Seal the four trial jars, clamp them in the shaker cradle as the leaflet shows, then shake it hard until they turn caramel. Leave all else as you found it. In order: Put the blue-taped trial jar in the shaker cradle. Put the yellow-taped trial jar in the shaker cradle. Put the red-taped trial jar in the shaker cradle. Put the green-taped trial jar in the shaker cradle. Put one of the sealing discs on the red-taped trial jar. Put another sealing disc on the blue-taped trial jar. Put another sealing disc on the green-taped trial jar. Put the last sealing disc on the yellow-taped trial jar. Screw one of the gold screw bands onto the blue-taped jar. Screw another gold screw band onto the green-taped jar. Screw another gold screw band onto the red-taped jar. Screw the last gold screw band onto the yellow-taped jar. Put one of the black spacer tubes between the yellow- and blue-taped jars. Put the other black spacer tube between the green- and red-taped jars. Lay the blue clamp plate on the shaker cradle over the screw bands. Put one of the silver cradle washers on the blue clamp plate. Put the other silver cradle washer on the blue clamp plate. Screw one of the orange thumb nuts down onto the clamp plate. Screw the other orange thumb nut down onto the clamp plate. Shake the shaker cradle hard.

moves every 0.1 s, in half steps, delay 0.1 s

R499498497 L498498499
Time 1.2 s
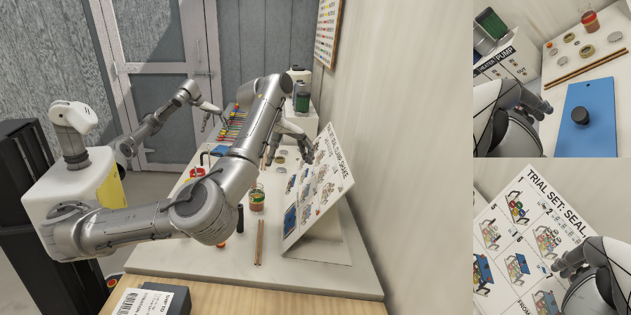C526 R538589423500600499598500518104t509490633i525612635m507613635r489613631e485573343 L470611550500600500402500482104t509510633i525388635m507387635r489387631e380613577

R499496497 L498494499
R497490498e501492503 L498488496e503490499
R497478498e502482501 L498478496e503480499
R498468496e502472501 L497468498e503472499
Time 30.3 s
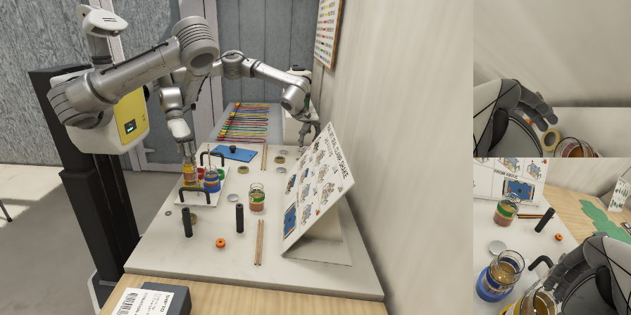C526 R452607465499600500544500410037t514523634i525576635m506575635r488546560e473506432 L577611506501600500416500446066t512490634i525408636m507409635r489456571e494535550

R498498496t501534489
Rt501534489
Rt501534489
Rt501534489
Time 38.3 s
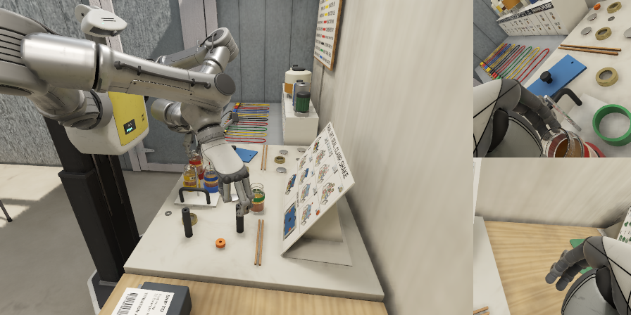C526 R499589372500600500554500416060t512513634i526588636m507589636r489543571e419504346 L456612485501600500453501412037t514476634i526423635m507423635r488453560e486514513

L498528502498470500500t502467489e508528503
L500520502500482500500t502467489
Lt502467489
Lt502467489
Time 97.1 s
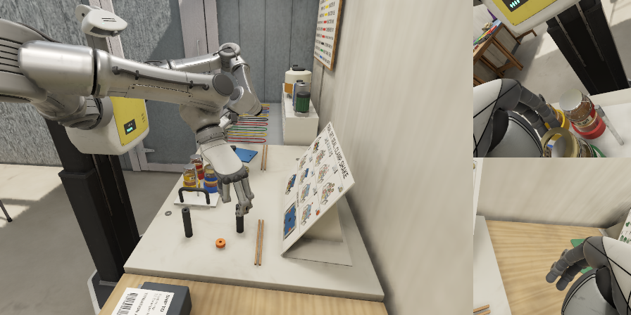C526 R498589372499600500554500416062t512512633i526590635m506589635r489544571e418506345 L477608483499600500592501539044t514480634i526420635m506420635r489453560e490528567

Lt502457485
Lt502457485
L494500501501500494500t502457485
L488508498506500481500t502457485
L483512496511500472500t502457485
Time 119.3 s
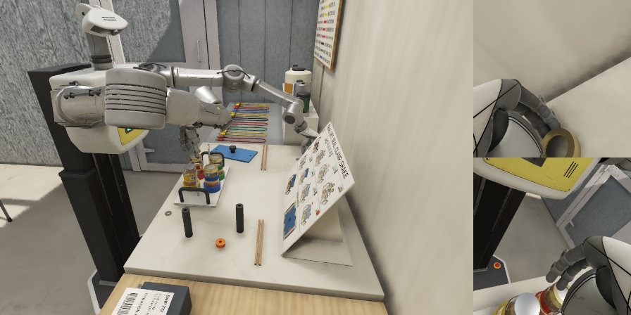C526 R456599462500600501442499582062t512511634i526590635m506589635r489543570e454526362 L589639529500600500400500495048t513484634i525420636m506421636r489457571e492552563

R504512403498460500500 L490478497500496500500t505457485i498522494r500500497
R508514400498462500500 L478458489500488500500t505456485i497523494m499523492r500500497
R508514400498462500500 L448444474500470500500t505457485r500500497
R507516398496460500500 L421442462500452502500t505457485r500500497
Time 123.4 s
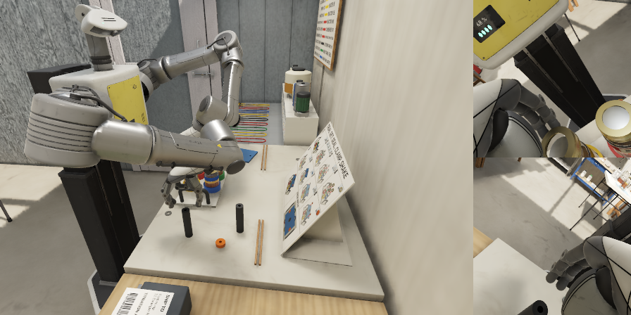C526 R461612401500600501401500513061t512512634i526590635m506589635r489543571e434532345 L453609465500600500599500487044t514480634i525420635m506422635r489453560e490516530

L484508500495500478500t503457485
L482510500495500472500t503457485
L486508502495500476500t503457484
L494508503498500486500t503457484
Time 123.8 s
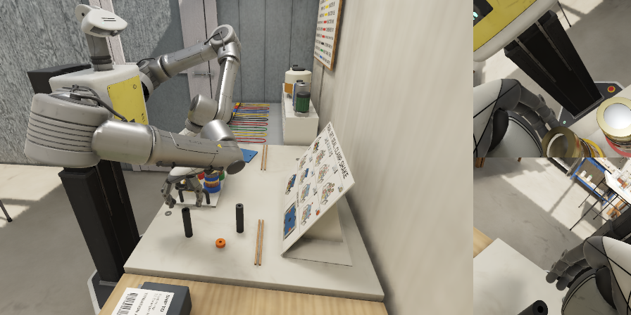C526 R460612401500600501401500513061t512512634i526590635m506589635r489543571e434532345 L451611465514599498598486488044t514480634i525420635m506422635r489453560e488511527

L504506501500500496500t503457485
L510504501501500508500t503457485
L510504501502500518500t503457485
L506506501503500524500t502457485
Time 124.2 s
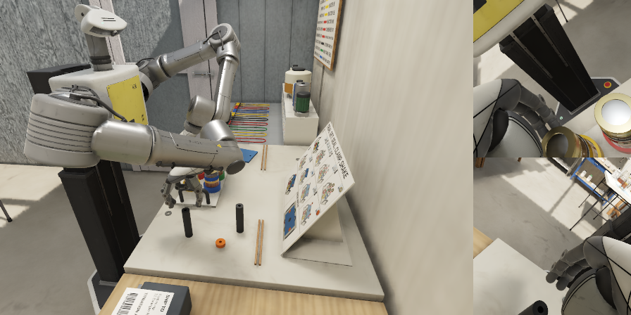C526 R461612401500600501401500513061t512512634i526590635m506589635r489543571e434532345 L452612465514599498598486488044t514480634i525420635m506422635r489453560e487510525

L504508501501500526500t502457485m500521492
L502508502501500520500t502457484
L500504502501500510500t502457484
Lt502457485
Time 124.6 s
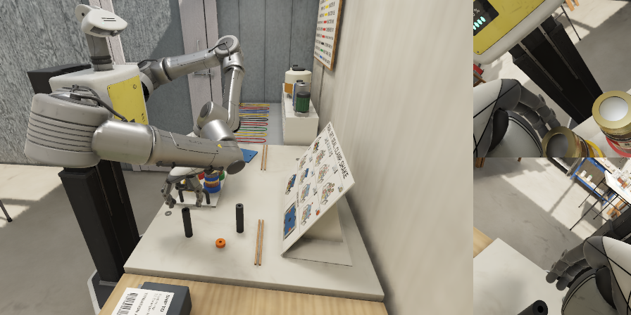C526 R461612401500600501401500513061t512512634i526590635m506589635r489543571e434532345 L453614465498600499599502488044t514480634i526420635m507422635r489453560e491520529

Lt502457485
Lt502457485
L499502504t502457484
L499510504t502457484
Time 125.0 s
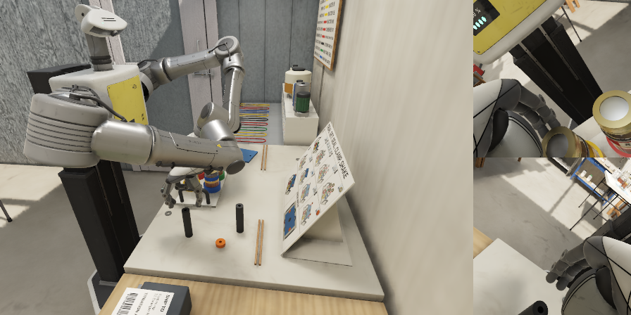C526 R460612401500600501401500513061t512512634i526590635m506589635r489543571e434532345 L453614464498600500599502488044t514480634i526420635m507422635r489453560e491521529

L499512504500524500500t502457485
L499512506500568500500t502457485
L499512506500600500500t502457485e480504406
L499512504502612498500t502457485
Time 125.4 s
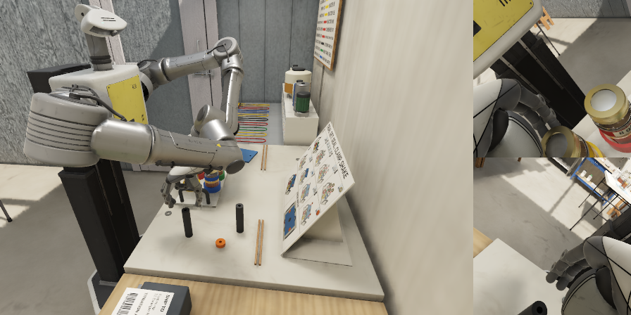C526 R460612401500600501401500513061t512512634i526590635m506589635r489543571e434532345 L453614465497600499594503467043t514480634i525420635m507422635r489453560e491522524

L499512504502616498500t505457485m499522492
L501512506500616498500t505457485
L501512506500614498500t505457485
L501512506502614498500t505457485e459476431
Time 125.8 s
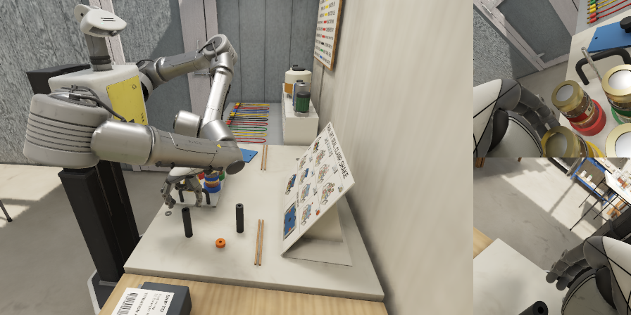C526 R460612401500600501401500513061t512512634i526590635m506589635r489543571e434532345 L453615465498600501532501405043t514480634i525420635m506422635r489453560e484519505

L503512506502616498500t505457485e458470439
L503512506502616498500t505456485e462470452
L503514506500614498500t505456485e465470464
L504512503500614498500t505456485
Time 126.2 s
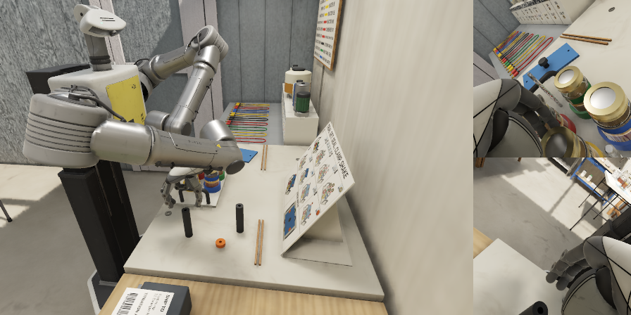C526 R460612401500600501401500513061t512512634i526590635m506589635r489543571e434532345 L453615465500600502453502412043t513481634i525420635m506423635r489453560e476512494

L506512503500614498500t505456485
L506512503500614498500t505456485
L504512501500614500500t505456485
L504512500502614500500t505455485e494468519
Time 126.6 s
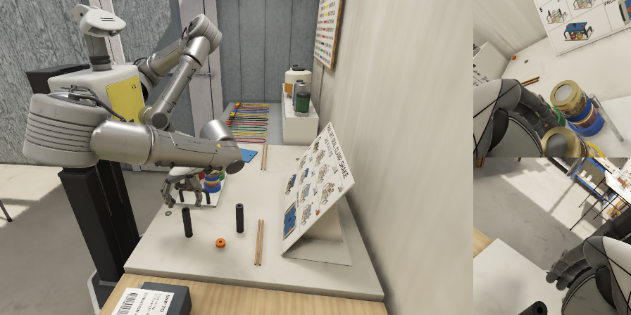C526 R460612401500600501401500513061t512512634i526590635m506589635r489543571e434532345 L454615465502600501404502474043t513482634i525421635m506424634r489453560e471503493

L504512500500614498500t505455485e498468529
L502514500500614498500t505455485e509472543
L502514500500616500500t505455485e515474559
L500514500500614500500t505455485e528484579
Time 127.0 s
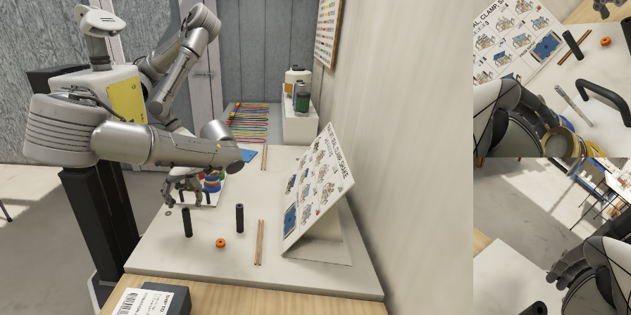C526 R460612401500600501401500513061t512512634i526590635m506589635r489543571e434532345 L454615465502600500415502553043t513482634i525421635m506424634r489453560e471495500

L500514500500614500500t505455485e553510616
L500516500500614502500t505455485e563530635
L500516502498614502500t505455485e548534613
L498518502498614502500t505455485e526524563
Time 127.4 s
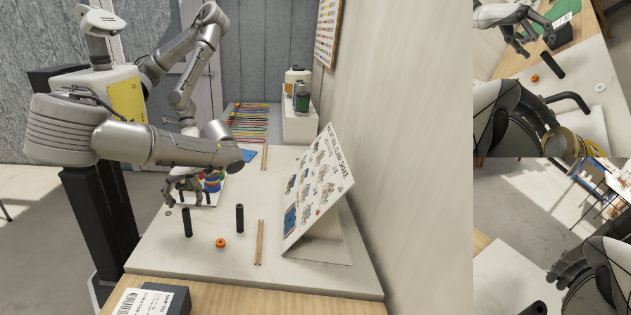C526 R461612401500600501401500513061t512512634i526590635m506589635r489543571e434532345 L454616464502600499481501598043t513482634i525421635m506424634r489453560e477492521

L498518500498614502500t505455485e504508501
L498516500500614502500t505455485e485496441
L498516502502606500500t505455485e474494408
L498514500498588502500t505456485e469500399
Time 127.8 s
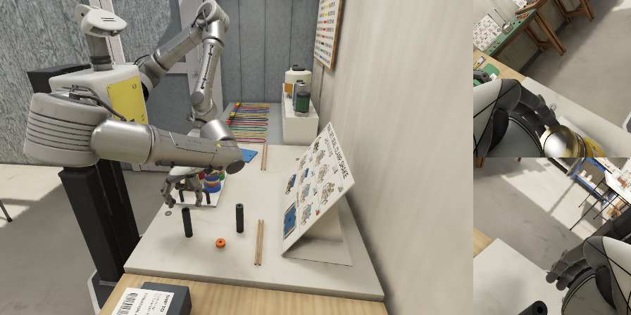C526 R460612401500600501401500513061t512512634i526590635m506589635r489543571e434532345 L453616464500600498557501582043t513482634i525421635m505424634r489453560e477490524

L499514504500574502500t505455485e468504403
L497512504502564502500t505455485e466508409
L497512504502556500500t505455485e470512423
L497512504502550500500t505455485e480516440
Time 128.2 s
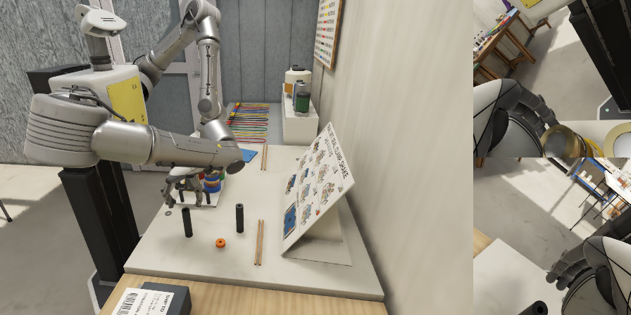C526 R460612401500600501401500513061t512512634i526590635m506589635r489543571e434532345 L453616464498600498590503544043t513482634i525421635m505424634r489453560e470488506

L497512504500544500500t505455485e488518455
L499514504500540500500t505455485e491520463
L499512504502530500500t505455485e494518470
Lt505456485
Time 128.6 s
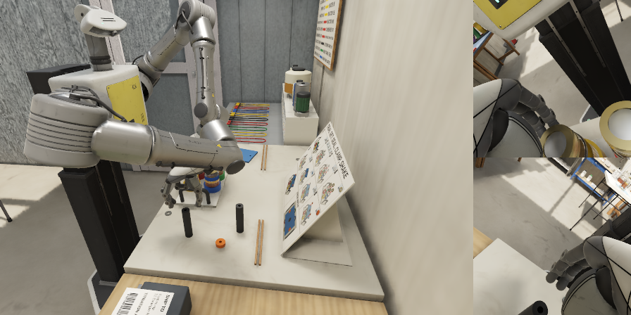C526 R460612401500600501401500513061t512512634i526590635m506589635r489543571e434532345 L453616464497600498599503516043t513482634i525421635m505424634r489453560e466489498

Lt505455485
L499512504500504498500t505455485
Lt505455485
L499512504500502500500t505455485
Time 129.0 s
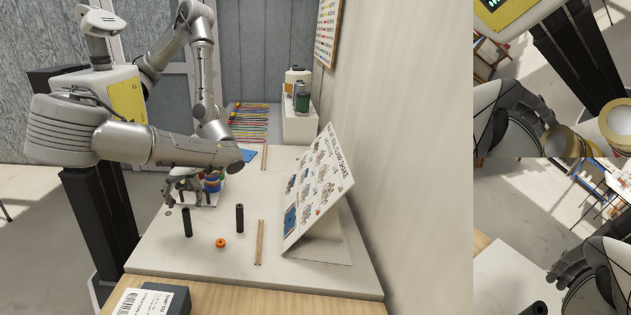C526 R460612401500600501401500513061t512512634i526590635m506589635r489543571e434532345 L453616464498600499599502512043t513482634i525421635m505424634r489453560e465489496

R498508502t501503500i500496500m500497500 Lt502476495i499511498m501510497
R498526502t501507500i500493500m500493500 L500508502t500499500i500500501m500501500
R498538502t502510500i500490500m500490500 L500504502t500501500i500499500m500499500
R498538502t502511500i500489500m500489500 L500500502
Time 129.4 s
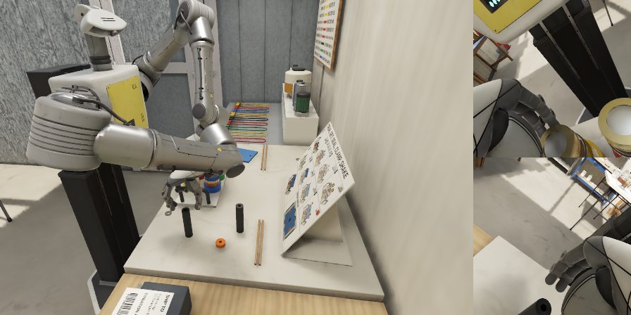C526 R460616401500600501401500513052t513516634i526585635m506585635r489543571e435533345 L453616464497600499599503513046t513483634i525419635m505423634r489453560e465489496

R496532502t502510500i500489500m500489500 L500482504500500500500t500500499i500500499
R496522502t502509500i500489500m500489500 L501456506500494500500t500501500i500499500m500499500
R496512502t501509500i500489500m500489500 L506438515500472500500t499504500i500495500m500496500e476450531
Rt502509500i500495500m500495500 L516436530500440500500t499506500i500491500m501490500r500502505e478442553
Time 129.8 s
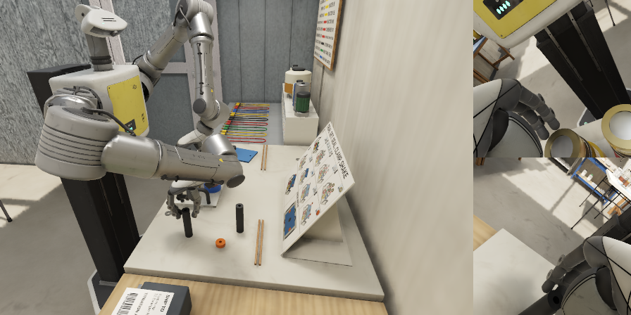C526 R460622401500600501401500513026t515528634i526571636m506571635r489543571e436537345 L454611465497600499599503516049t513485633i525418635m505422634r489453560e464486498

R498500500t501508500i500495500m500495500 L527446541502416500500m501490501r500503507e494446579
Rt500499500i500499500m500499500 L534462546502408502500t500502500m501493501r500503507e511460601
Rt500503498i499495498m500496498r500500499 L532476548500406502500t500499501i500500501r500501506e515474607
Rt500510496i499493497m500494497r500500497 L528484547500406502500
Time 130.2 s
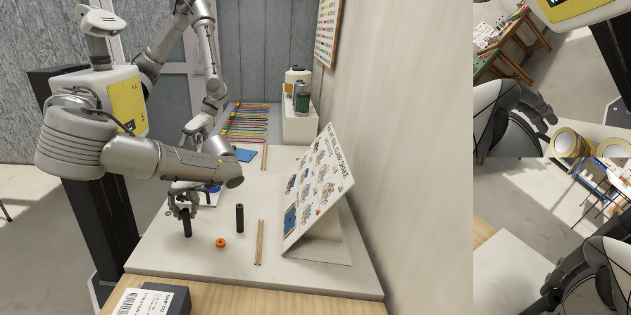C526 R460622401500600501401500513018t516533635i526567636m506567636r489543571e436537345 L458601472498600499578502562063t512490633i525410635m506411635r489456567e461475514

Rt501515495i499493498m500493497 L524488545502406502500r500500503
Rt501514496r500500497 L524492543502408500500t500499500
R498496500t501514496r500500497 L528494543500408500500
R498490502t501513497i499493498r500500497 L530494545500408500500
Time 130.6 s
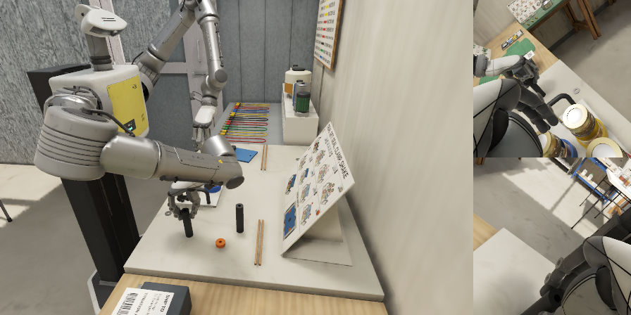C526 R460622401500600501401500513015t516534633i526565635m507565635r489543568e436537345 L465599481498600499512501599061t512488634i525411636m506411635r489457571e463472537

R501484506498498500500t501513497r500500497 L526494547500408502500
R499478508498496500500t500512497m500493498r500501497 L525494551502408502500e537628679
R497472510500494500500t500513496r500501497 L529492551502408498500e518586596
R495468511500490500500t500513496r500501497 L527490541501406496500e514542529
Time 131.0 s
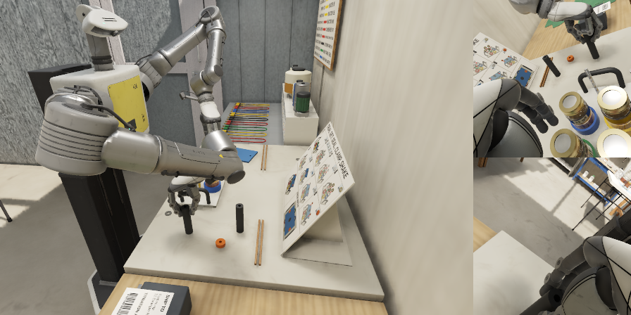C526 R460619402500600500401500511015t516534634i526565635m507565635r489544564e436536345 L471598491497600499447499585061t512488634i525411636m506411635r489457571e471491577

R496464517500482500500t500513496 L527490535502406498500e517520492
R500460528500474500500t500513496r500501498 L531492536502408498500e522506467
R503456542500466500500t501513496 L531496540502408498500e524500453
R500454550500460500500t501513496r500502499 L531496540502406498500e525500444
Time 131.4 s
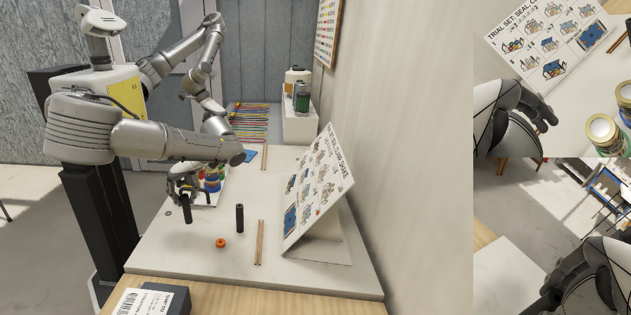C526 R460611406501600501400501496015t516534634i526565635m507565635r489545561e439532348 L477596500498600498406499533061t512488634i525411636m506411635r489457571e473497580

R499454555500456500500t501513496 L529494539504406498500e527504444
R499454555500454500500t501513496i498492497 L529492539504408500500e522506449
R499454557498450500500t501513496 L532494544504408500500e516506470
R500454561498448500500t501513496 L541494557504410500500e507508495
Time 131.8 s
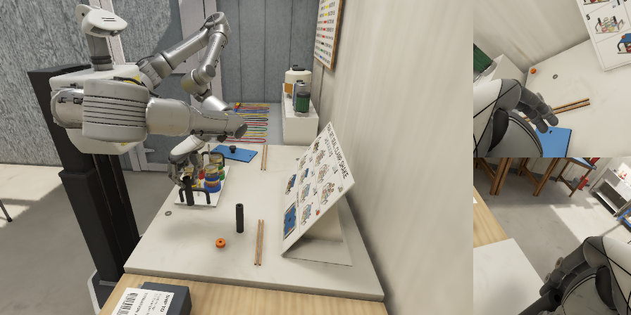C526 R461602417501600501407501464015t516534634i526565635m507565635r489547560e449528357 L484595509499600498406498466061t512488634i525411636m506411635r489457571e477497571

R500454566500444500500t501513496i498493498e554456578 L554490574504430498500
R499454571500444502500t501513496e549436589 L563488587502466498500
R497452573500442502500t501513496e540422598 L569486596
R497454573500440500500t501513496e531420601 L569484600
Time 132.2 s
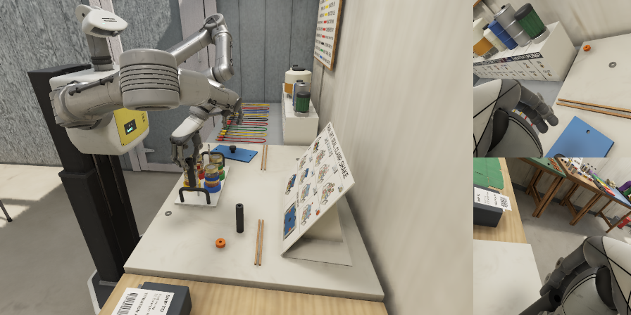C526 R461594428500600501425500434015t516534634i526565635m507565635r489547560e460519372 L494594522499600499427499432061t512488634i525411636m506411635r489457571e475499579

R499460571500440500500t501513496e522428598 L571484598
R498466565500444500500t501513496e517444589 L570484592
R499478555502452500500t501513496e508452578 L570484592
R499492538502464500500t500513496e503464558 L568482592
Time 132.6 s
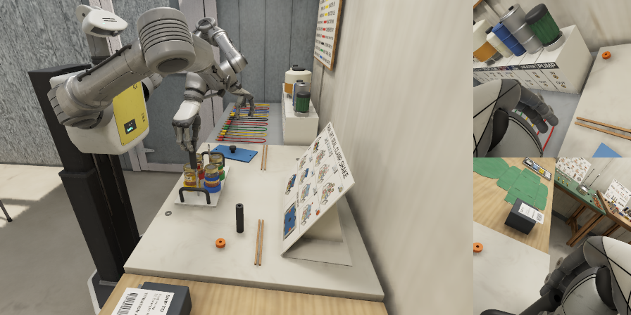C526 R461585443499600500459500409015t516534634i526565635m507565635r489547560e465504393 L508591543499600499427498432061t512488634i525411636m506411635r489457571e463501598

R497502523502476500500t500513496 L561486583501500496500
Rt500513496 L546490565
Rt500513496 L531494540
Rt500513496 L514494516
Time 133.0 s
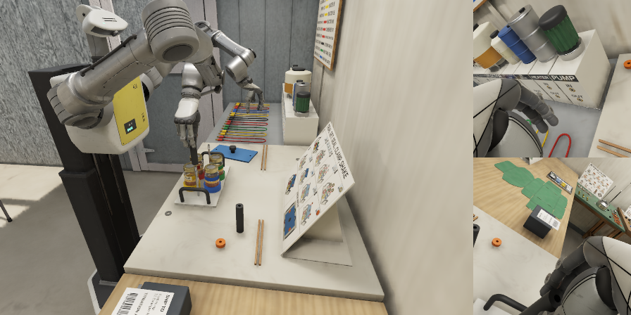C526 R461585450499600501477500403015t516534634i526565635m507565635r489547560e465499401 L521589562500600499427499432061t512488634i525411636m506411635r489457571e454504609

Rt500513496
Rt500513496
Rt500513496
Rt500513496
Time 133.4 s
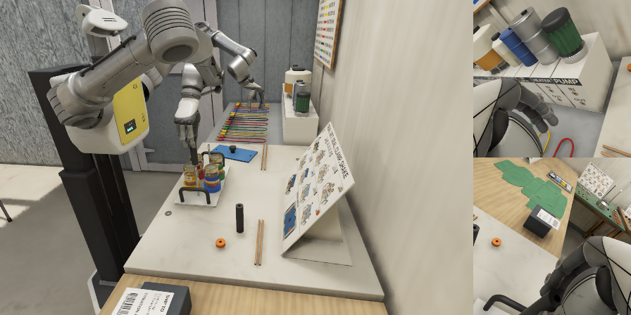C526 R461585449499600501477501403015t516534634i526565635m507565635r489547560e465499401 L522589563500600499427500432061t512488634i525411636m506411635r489457571e453504610

Rt500513496
R498498496t500513496 L497498492
R497500494t500513496
Rt500513496
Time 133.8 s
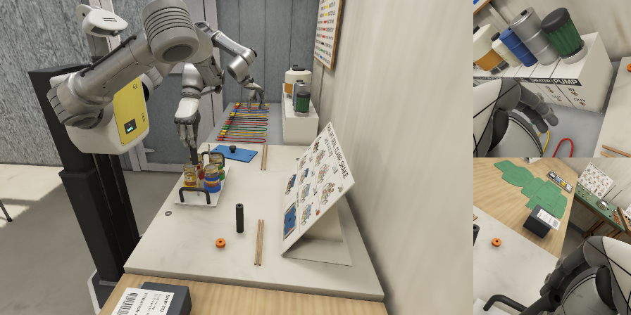C526 R461585449499600501477501403015t516534634i526565635m507565635r489547560e465499401 L522589563501600499427500432061t512488634i525411636m506411635r489457571e453504610

Rt500513496
Rt500513496
R498498498498500498500t500512496
R498502500496500500500t500512496 L498496498
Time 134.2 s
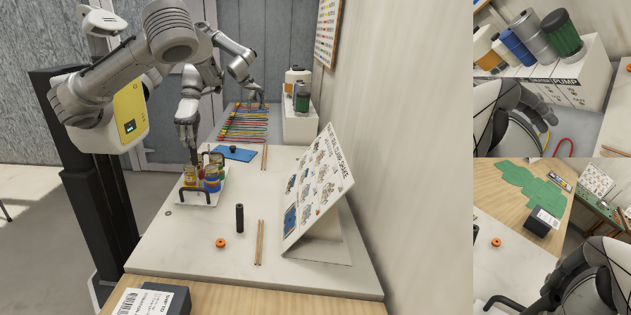C526 R461585449499600501477501403015t516534634i526565635m507565635r489547560e465499400 L522589563501600499427500432061t512488634i525411636m506411635r489457571e453504609

R496508502494500501500t500513497m499493497
R496508502494500501500t500513497
R498502500t500513497m500494497
Rt500513496
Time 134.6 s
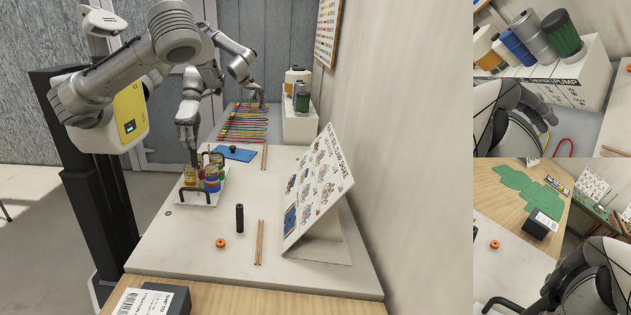C526 R461586449499600497477496403015t516534634i526565635m506564635r489547560e467500403 L522589563501600499427500432061t512488634i525411636m506411635r489457571e453504609

Rt500513496
Rt500513496
R498504498502500500500t500513496
R498510496t500513496
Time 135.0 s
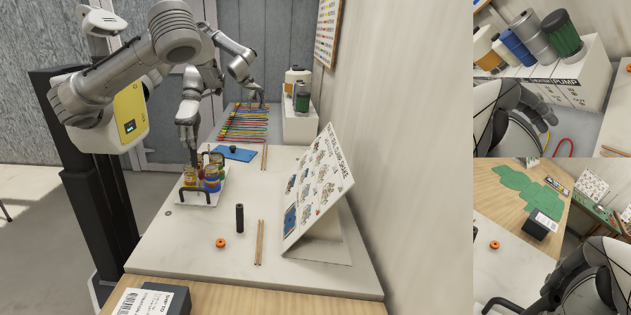C526 R461586449499600497477497403015t516534634i526565635m507565635r489547560e467500404 L522588563501600499427500432061t512488634i525411636m506411635r489457571e453504609

R498514496t500513496
R498514498t500513496
R498508498t500513496
Rt500513496
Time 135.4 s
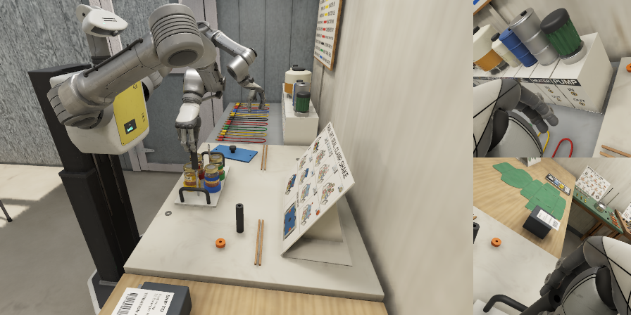C526 R461589449499600497477497403015t516534634i526565635m507565635r489547560e468501403 L522589563501600499427500432061t512488634i525411636m506411635r489457571e453504609

Rt500513496
Rt500513496
R498502498t500513496
R498522498t500513496
R498548500t500513496
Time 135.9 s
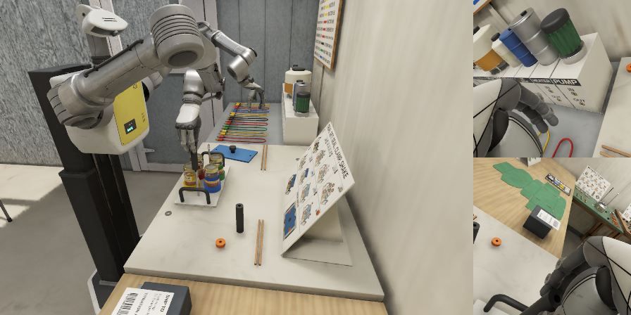C526 R461590449499600497477497403015t516534634i526565635m507565635r489547560e468502403 L522588563501600499427500432061t512488634i525411636m506411635r489457571e453504609

R498570498t500513496
R500584498t500513496
R500588496t500513496
R498586496t499513496e523556519
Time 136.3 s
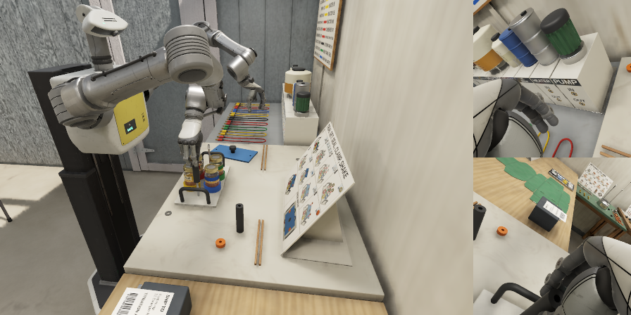C526 R462606449499600497477497403015t516534634i526565635m507565635r489547560e473511406 L522589563501600499427500432061t512488634i525411636m506411635r489457571e453504609

R496568497t499513496
R496546499t499513496
R496524499t499513496
Rt499513496
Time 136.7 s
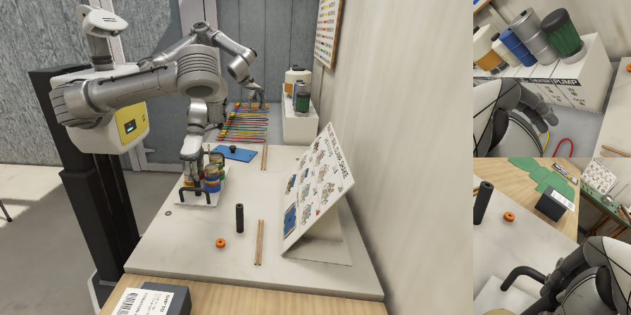C526 R461619449499600497477497403015t516534634i526565635m507564635r489547560e476521410 L522589563501600499427500432061t512488634i525411636m506411635r489457571e453504609

Rt499513496
Rt499513496
Rt499511497i499494498m500495498
Rt500505499i500498499m500498499
Rt500499500i500501500m500501500
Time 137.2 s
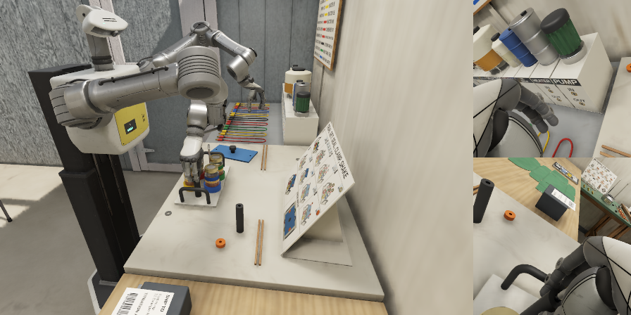C526 R461619449499600497477497403015t516533634i526565635m507565635r489547560e477522410 L522588563501600499427500432061t512488634i525411636m506411635r489457571e453504609

hold
R498496498t500499500m500501500
R500476498i500501500m500501500
R501452494500498500500t500498500i500502500m500502500
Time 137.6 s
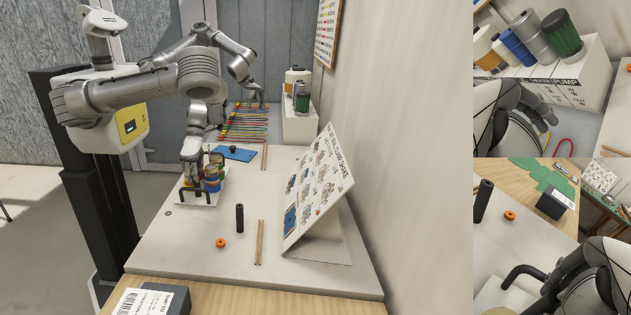C526 R461618449499600497477497403019t515531634i526566635m507566635r489547560e477522410 L522589563501600499427500432061t512488634i525411636m506411635r489457571e453504609

R512432480502488500500t499494500i500508500m500508500r500499502
R526426465502478500500t498489500i500511500m500511500r500498505
R538438451500470500500t498487499i500512500m500512500r500499506
R543460444500466500500t499493500i500508500m500508500r500499506 L498498496
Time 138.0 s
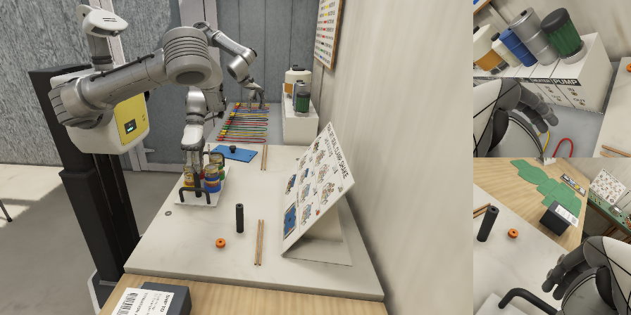C526 R464607445499600498485498401031t514526634i526573635m507573635r489546562e472512403 L522589563501600499427500432061t512488634i525411636m506411635r489457571e453504609

R549482439500464500500t500498500r500499505
R551492437500462500500t500502500m500502500r500498505
R551500439500462500500r500499503e469486443
R551504439500462498500t500501500
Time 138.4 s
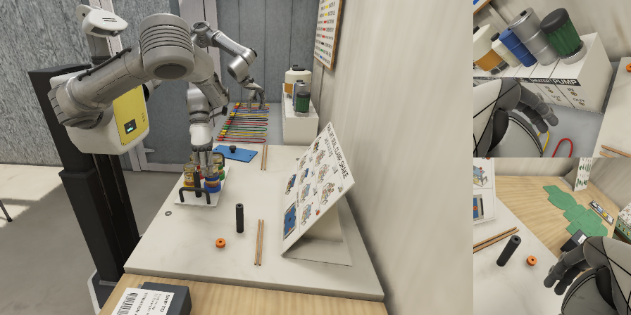C526 R475601433499600499511499401046t513519634i526581635m507581635r489544570e465506390 L522589562501600499427500432061t512488634i525411636m506411635r489457571e453504609

R551506441500462498500
R551508441500464498500
R553514441502464498500
R551518439502462498500
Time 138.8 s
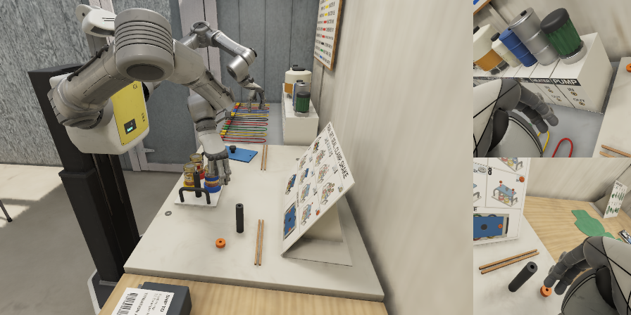C526 R486602422499600499537500407045t514520634i526581635m507582635r489544571e458505378 L522589563501600499427500432061t512488634i525411636m506411635r489457571e453504609

R551522439502462498500
R549526439500464498500
R542532450500470498500
R530536466502480498500
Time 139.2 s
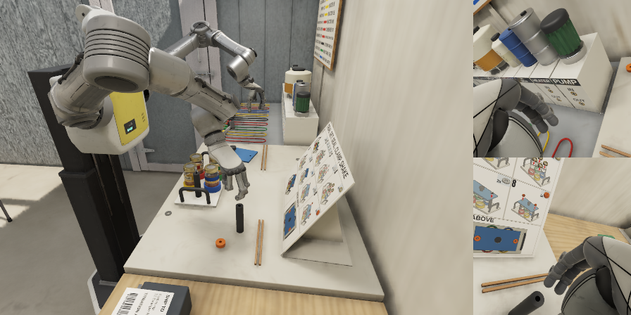C526 R498608408499600499562500422045t514520634i526581635m507582635r489544571e450507366 L522589562501600499427500432061t512488634i525411636m506411635r489457571e453504609

R516528484502488498500
hold
hold
hold
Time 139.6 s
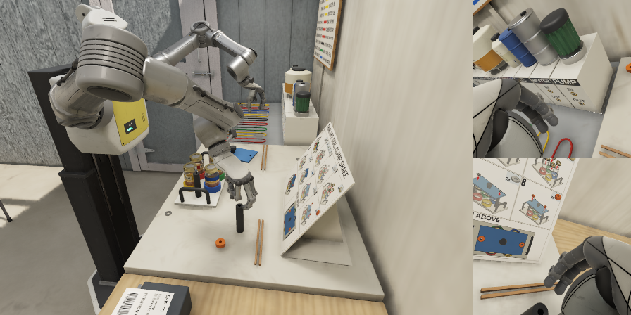C526 R502612405499600500568500427045t514520634i526581635m507582635r489544571e449511363 L522589562501600499427500432061t512488634i525411636m506411635r489457571e453504609

hold
R498500498
R498506498t500502500i500497500m500498500e507500507
R496522499t501504500i500495500m500495500
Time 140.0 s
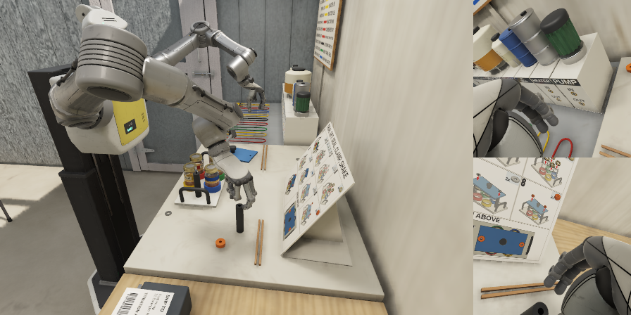C526 R502612405500600500568500427045t514520634i526581635m507582635r489544571e448511363 L522589562501600499427500432061t512488634i525411636m506411635r489457571e453504609

R494536499t501504500i500495500
R496542499t501504500i500495500m500495500
R496536500t501503500i500495500m500495500
R496524500t501503500i500495500m500495500
